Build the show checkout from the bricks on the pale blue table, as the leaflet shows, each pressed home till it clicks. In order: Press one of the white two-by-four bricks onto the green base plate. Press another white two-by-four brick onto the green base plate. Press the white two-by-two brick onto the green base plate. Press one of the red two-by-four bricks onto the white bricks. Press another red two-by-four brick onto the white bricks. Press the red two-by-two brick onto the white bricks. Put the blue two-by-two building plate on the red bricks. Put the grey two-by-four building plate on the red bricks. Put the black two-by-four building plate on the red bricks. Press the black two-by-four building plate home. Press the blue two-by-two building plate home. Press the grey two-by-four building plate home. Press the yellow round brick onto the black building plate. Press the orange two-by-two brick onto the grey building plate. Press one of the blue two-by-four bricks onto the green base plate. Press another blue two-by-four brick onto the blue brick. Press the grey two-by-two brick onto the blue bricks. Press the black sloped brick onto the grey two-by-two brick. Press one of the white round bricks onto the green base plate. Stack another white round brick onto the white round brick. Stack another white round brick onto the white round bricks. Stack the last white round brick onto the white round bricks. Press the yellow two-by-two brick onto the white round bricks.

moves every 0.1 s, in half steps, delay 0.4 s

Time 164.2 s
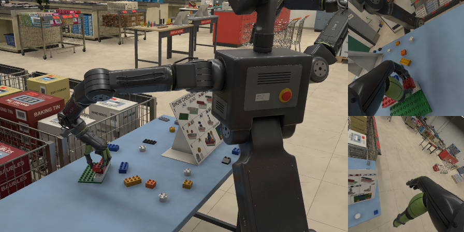C522 R602567669500600500473500596096t515488623i521606624m504606625r487607622l472604602e670519598 L429673555499600501400499507026t515474624i524434626m506433625r490458556l478458551e443580516

hold
L503508500500496497500
L503516500500494497500
L503520500499496498500
L503518500
L504512499
L503504500
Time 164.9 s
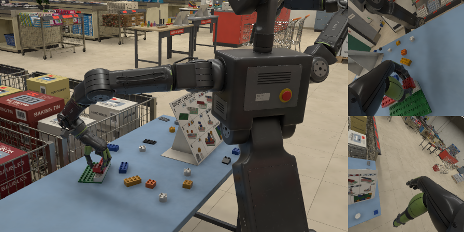C522 R602568669500600500473500596096t515488623i521606624m504606625r487607622l472604602e670519598 L429675555500600501400500504026t515474624i524434626m506433625r490458556l478458551e443581518

L503500500
hold
L502498499
hold
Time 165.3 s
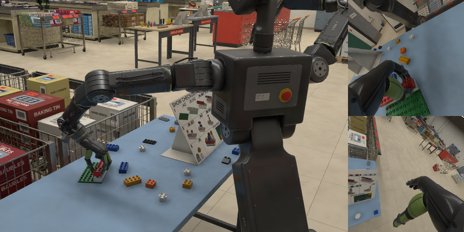C522 R602568669500600500473500596096t515488623i521606624m504606625r487607622l472604602e670519598 L429678555501600500400501504026t515474624i524434626m506433625r490458556l478458551e443582520

hold
L503500500
L503504500
L502504499
L502504499
L500508497
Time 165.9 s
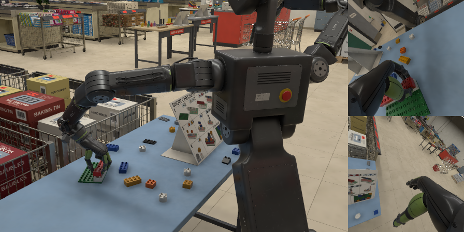C522 R602567669500600500473500596096t515488623i521606624m504606625r487607622l472604602e670519598 L429678556501600500400501504026t515474624i524434626m506433625r490458556l478458551e443582520

L500516497501500502500
L500520497501500504500
L499522496499500506500
L498522494499500498500
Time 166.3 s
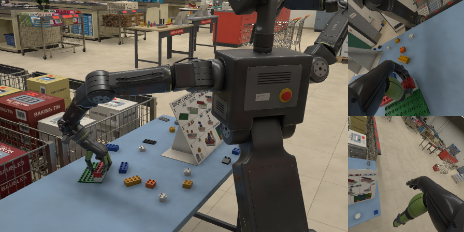C522 R602568669500600500473500596096t515488623i521606624m504606625r487607622l472604602e670519598 L429679556501600500400501504026t515474624i524434626m506433625r490458556l478458551e443583521

L496520495499500493500
L498508497
L500500500500500503500
L500498500
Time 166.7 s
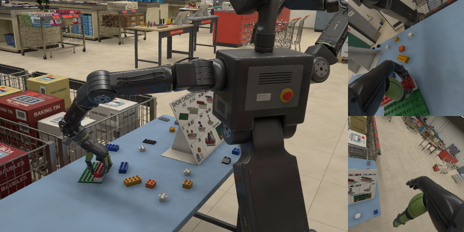C522 R603568669499600500473500596096t515488623i521606624m504606625r487607622l472604602e670519598 L429681556501600501400501503026t514475624i524435625m506434625r490458556l478458551e443584522

hold
hold
hold
Rm500499500
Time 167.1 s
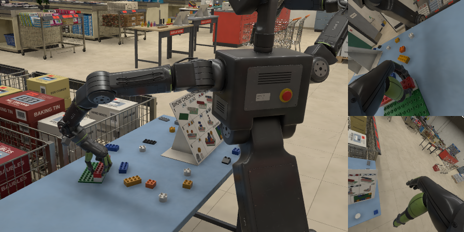C522 R602568669500600500473500596096t515488623i521606624m504606625r487607622l472604602e670519598 L429680556501600501400500503026t515475624i524435625m506434625r490458556l478458551e443583521

Ri498500500m500485500r500492501l500499501
Ri496500500m500453485r500462496l502480507
Ri495500500m501445465r502437471l505448498
Rm502460454r502448450l507438471
Ri498500500m502484465r502475452l505460452
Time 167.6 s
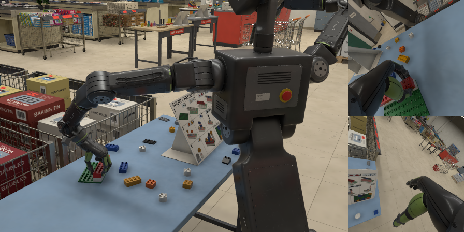C522 R602568669500600500473500596096t515488623i521606624m504602625r487605622l472604602e670519598 L429680556501600501400501503026t515475624i524435625m506434625r490458556l478458551e443584521

Rr501496474l502488464
Rl500501483
hold
R515508493500498500500t500511501i500489501r500500499l500500497 L502498499t501485496i499508498m500507497
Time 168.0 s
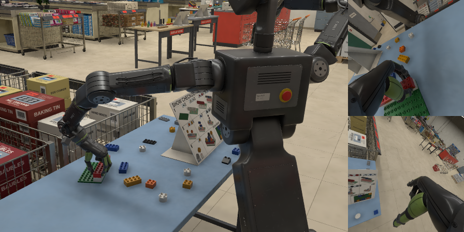C522 R602568669500600500473500596072t515488623i516604624m506545580r489540575l479538577e670519598 L429680556501600501400501503026t515475624i524435625m506434625r490458556l478458551e443584522

R539524485500492500500 L502494499t499500500i500501500m500501500
R568542477500488500500t500513500i500487499 L502492499t500502500i500498500m500498500
R594560468500484500500t500510496i500487489 L504490499t500503500i500496500m500496500
R604570465500480500500t500512490i500485483 L503476498t501508500i500488500m500489500r500501502l500501501
